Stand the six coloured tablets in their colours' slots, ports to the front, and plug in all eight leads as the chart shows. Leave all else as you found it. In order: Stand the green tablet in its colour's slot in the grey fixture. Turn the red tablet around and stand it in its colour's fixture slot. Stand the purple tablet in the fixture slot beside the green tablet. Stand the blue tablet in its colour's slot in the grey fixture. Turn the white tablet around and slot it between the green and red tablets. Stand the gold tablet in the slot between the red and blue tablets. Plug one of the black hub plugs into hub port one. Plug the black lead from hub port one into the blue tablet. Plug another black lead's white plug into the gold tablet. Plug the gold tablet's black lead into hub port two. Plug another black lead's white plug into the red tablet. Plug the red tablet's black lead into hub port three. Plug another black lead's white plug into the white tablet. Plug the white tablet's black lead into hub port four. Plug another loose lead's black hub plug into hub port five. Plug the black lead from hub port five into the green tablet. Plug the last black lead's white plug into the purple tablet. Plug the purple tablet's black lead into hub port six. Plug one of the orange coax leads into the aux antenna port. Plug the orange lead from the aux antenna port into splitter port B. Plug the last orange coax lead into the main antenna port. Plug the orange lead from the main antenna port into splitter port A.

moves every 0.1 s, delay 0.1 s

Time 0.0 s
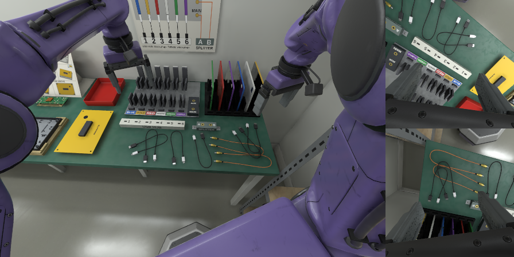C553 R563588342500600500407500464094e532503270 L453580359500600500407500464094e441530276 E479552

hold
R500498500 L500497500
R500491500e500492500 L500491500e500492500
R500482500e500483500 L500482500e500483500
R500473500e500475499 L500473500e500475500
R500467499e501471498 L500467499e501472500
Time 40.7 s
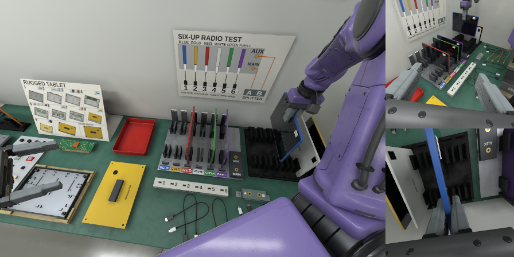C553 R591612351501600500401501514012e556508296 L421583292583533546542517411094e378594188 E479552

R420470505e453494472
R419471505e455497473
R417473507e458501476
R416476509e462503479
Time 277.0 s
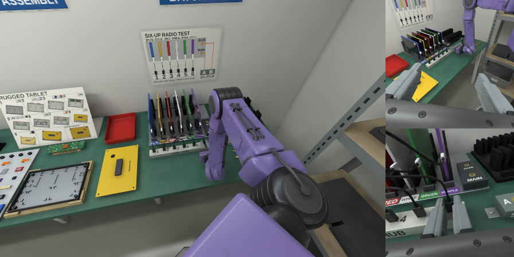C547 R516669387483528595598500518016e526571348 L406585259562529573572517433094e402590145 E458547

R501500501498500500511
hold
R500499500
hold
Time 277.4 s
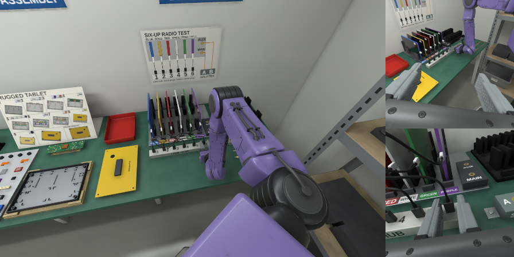C547 R517669386483530594598500518027e526570347 L406585259562529573572517432094e402590143 E458547

hold
hold
hold
hold
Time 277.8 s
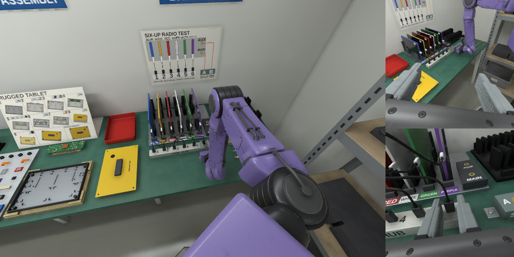C547 R517669386483530594598500518027e526570347 L406585259562529573572517433094e402590144 E458547

hold
R502496490
R505493479
R508488466499501500500
R511482461497503502500
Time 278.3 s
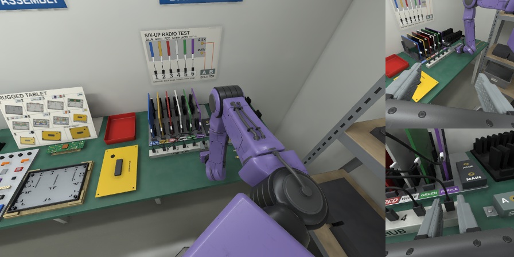C547 R517668383483530594598500518027e527569347 L406585259562529573572517433094e402590144 E458547

R516471468491508507500e524464501
R521460480484515513500
R526454492477521519500
R529453498473525523500
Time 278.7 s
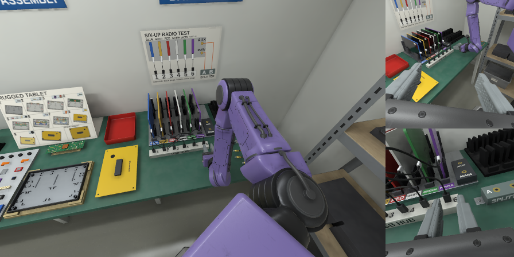C547 R521661374487536592599506511027e532561348 L406585259562529573572517432094e402590144 E458547

R530458501470527524500
R531464501469529525500
R531473501469529525500
R531482500468529526503
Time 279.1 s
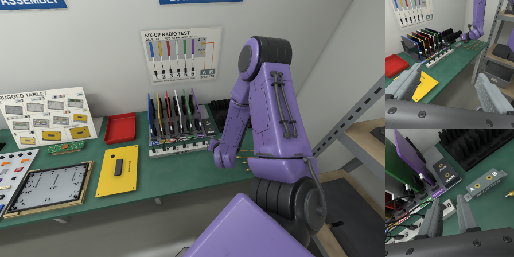C547 R530648374499560580594529480027e541532337 L406585259562529573572517432094e402590144 E458547

R530490499468529526500e539463458
R529495499468529526495e535476467
R527498499468528525500e523485478
R526499500468528526500e502491489
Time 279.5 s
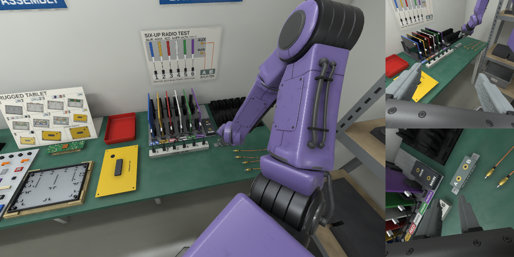C547 R540644374501583556572538442024e554518324 L406585259562529573572517432094e402590144 E458547

R524499500468528526500e477497502
R522497503469528527500e457506514
R522498505470528527500e453518526
R525503506470527526503
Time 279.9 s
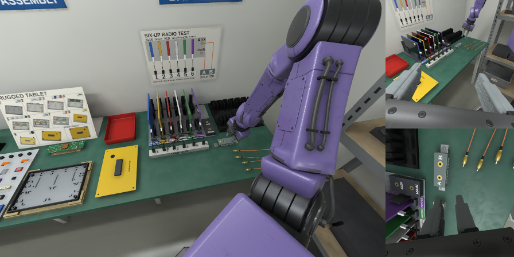C547 R549644374486596523536526411023e547518324 L406585259562529573572517433094e402590144 E458547

R531518507474524522500
R537535507478520518500
R541548507484514512496e530560540
R539553508491509508500e528560534
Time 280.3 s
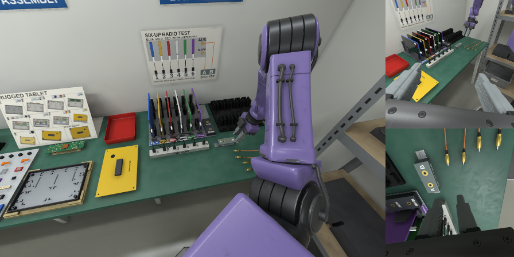C547 R557648376469595504511508401026e547527334 L406585259562529573572517433094e402590144 E458547

R532548508e523551524
R523538506499502501500e519539515
R514524504
hold
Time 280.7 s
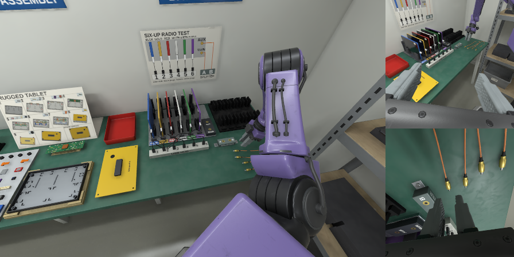C547 R567663378462593498503499400022e554544342 L406585259562529573572517433094e402590143 E458547

hold
hold
hold
hold
R504500488
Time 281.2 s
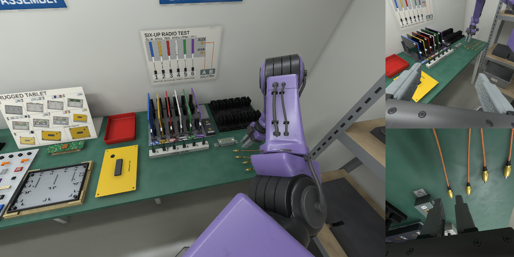C547 R569666379463593499503500400022e556547343 L406584259562529573572517433094e402590144 E458547

R508500475500499500500
R514500459500498500500
R518500448500497501500
R520501443500497501500e520486489
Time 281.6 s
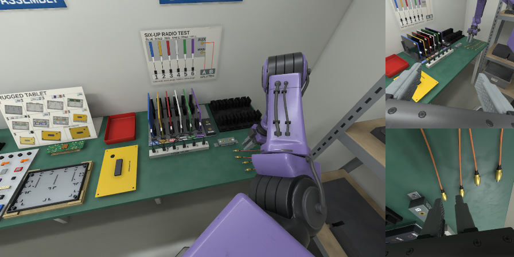C547 R571666373463593499503500400022e557545342 L406584259562529573572517432094e402590143 E458547

R519502443500497501500e521488489
R516502451500497500500e518491490
R512502461
R507501475
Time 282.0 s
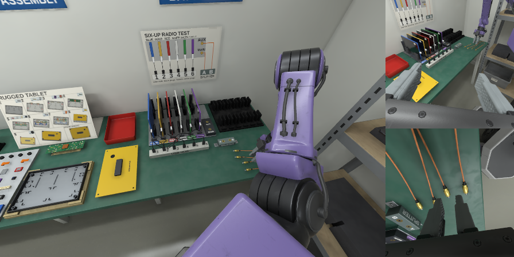C547 R577667356462593498506501400022e563541339 L406585259562529573572517432094e402590144 E458547

hold
hold
hold
hold
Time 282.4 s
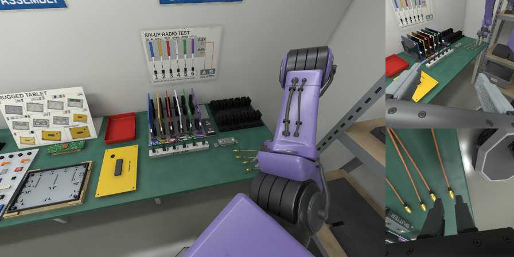C547 R578667350463593497508500400022e565540338 L406584259562529573572517433094e402590144 E458547

R496508499500498500500
R492516498500496500500
R489524496500495500500
R489527496499495500500
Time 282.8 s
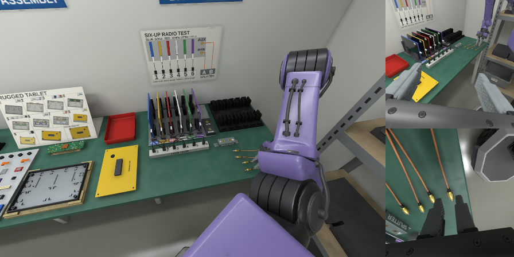C547 R577669350463593496510500401022e566541338 L406584259562529573572517433094e402590144 E458547

R489526497
R491522499
R492517499
R495511500
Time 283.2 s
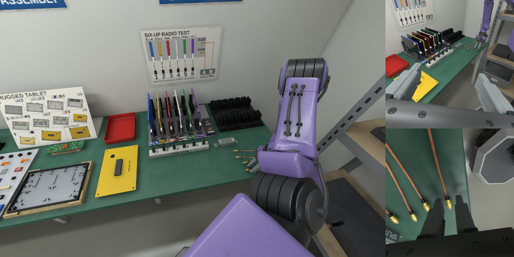C547 R574677349463593494514499401022e568547340 L406584259562529573572517433094e402590144 E458547

R497507500
R499503500
hold
R500502500500500500478
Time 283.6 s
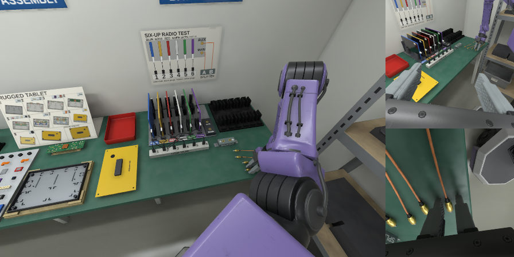C547 R573679349463593495514500401022e569549341 L406584259562529573572517433094e402590144 E458547

Re503500499
hold
hold
hold
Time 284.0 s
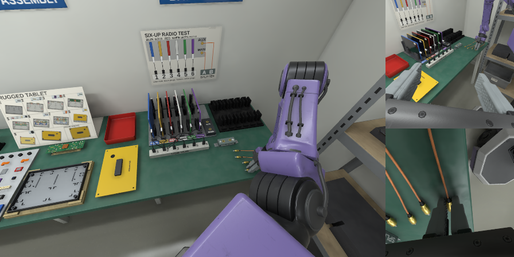C547 R573679349463593495514500401011e569549340 L406585259562529573572517433094e402590144 E458547

hold
R500495499
R501486499500500500500
R502472502501499499500
R504460505503497497500e481465491
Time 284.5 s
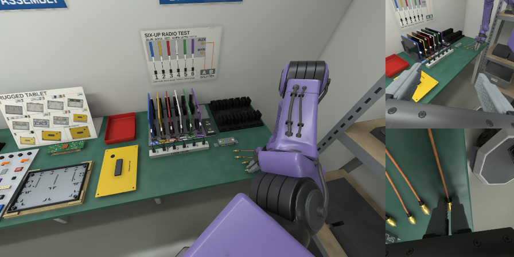C547 R573678348463593495514500401011e569548340 L406585259562529573572517433094e402590144 E458547

R508451509506495494500
R511445513509493492500
R514442516512492491500
R514440518514492491500
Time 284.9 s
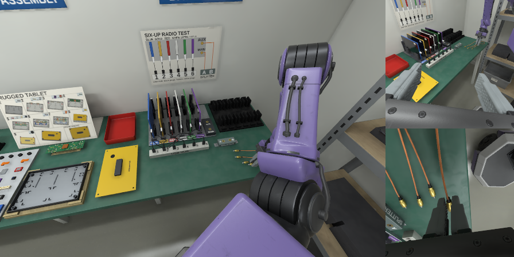C547 R575665351468595498518504402011e562536337 L406585259562529573572517433094e402590144 E458547

R514439519515493491500e467457473
R514438519516494491500e463462473
R514437519518494490500e462465471
R514437518519495490500e462469470
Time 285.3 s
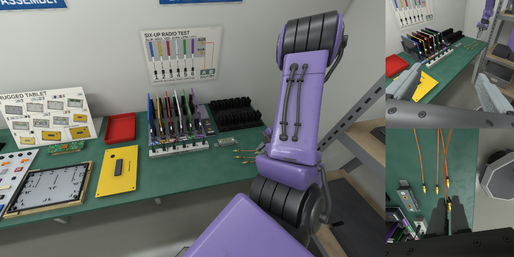C547 R579647356477597510526517405011e552523329 L406584259562529573572517432094e402590144 E458547

R514436518520495491500e464473469
R514437517520496491500e463479471
R512440516520496492500e466483473
R510444515519496492500e467488477
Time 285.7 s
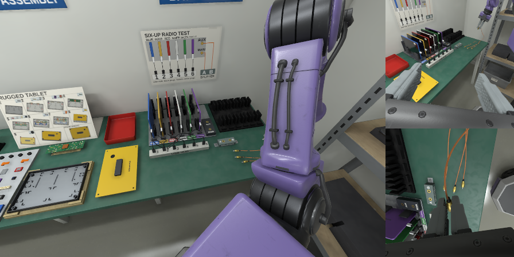C547 R584627362486595529534532411011e541514320 L406585259562529573572517432094e402590144 E458547

R508448514519496493500e472490478
R507450513518497494500e475493481
R506450512519497497500e482493481
R507449513520498500500e486495485
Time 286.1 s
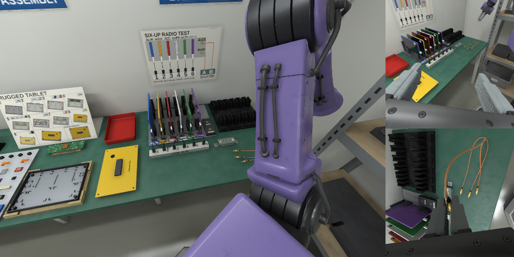C547 R586611366492588547540546421011e531510313 L406585259562529573572517432094e402590144 E458547

R506448513522499504500e492496489
R505448514523499507500e495498494
R505448514524499508500e501496494
R505447514524499509500e505496495
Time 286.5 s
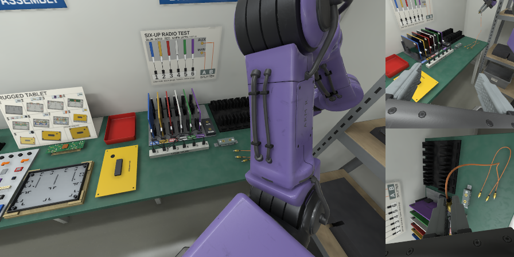C547 R588595370489576564540562433011e528509309 L406585259562529573572517433094e402590144 E458547

R505447515525499508500e504497497
R505447516525499507500e502500501
R506448518524499503500e502500500
R507450522523499498500e502498498
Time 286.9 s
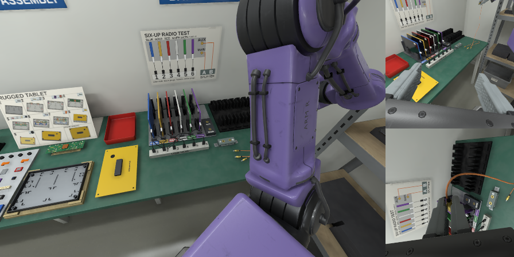C547 R589579374483556581535580452011e528508308 L406585259562529573572517433094e402590144 E458547

R509455528520499490500
R511461533517499483500
R513468536513500477500
R514474536510501474500
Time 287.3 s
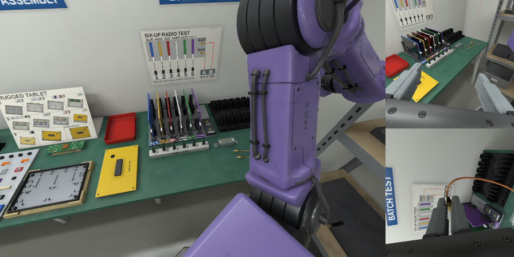C547 R592565382485538591541586471011e528508308 L406585259562529573572517433094e402590144 E458547

R513481531506501476500
R510487525504501480500
R507492516502501487500
hold
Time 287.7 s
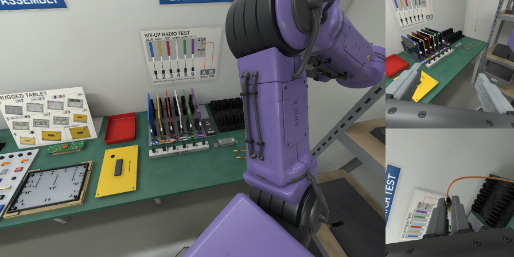C547 R596558392494533594562575478011e526511312 L406585259562529573572517433094e402590143 E458547

hold
hold
hold
hold
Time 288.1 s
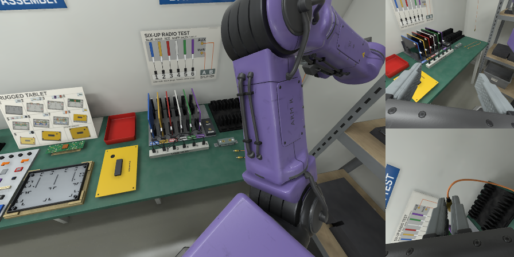C547 R597557394497532595566572478011e525512313 L406585259562529573572517433094e402590144 E458547

hold
hold
hold
hold
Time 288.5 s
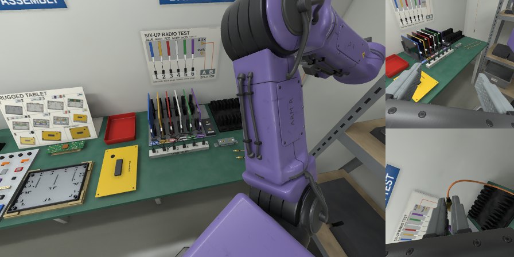C547 R597557394497532595566572478011e525512313 L406585259562529573572517433094e402590144 E458547

hold
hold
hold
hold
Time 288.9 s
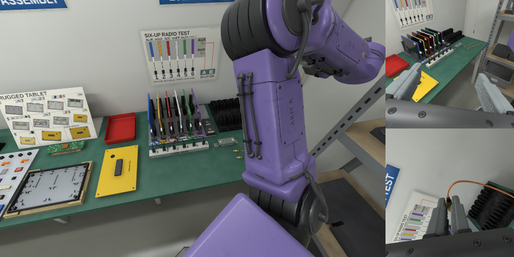C547 R597557394497532595566572478011e525512313 L406585259562529573572517433094e402590144 E458547

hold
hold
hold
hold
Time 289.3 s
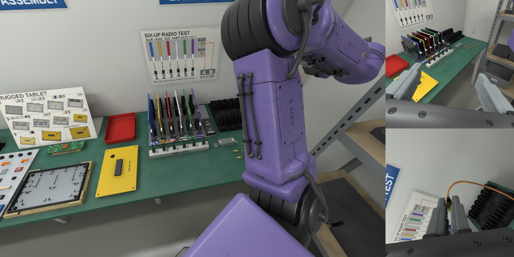C547 R597557394497532595566572478011e525512313 L406585259562529573572517433094e402590144 E458547

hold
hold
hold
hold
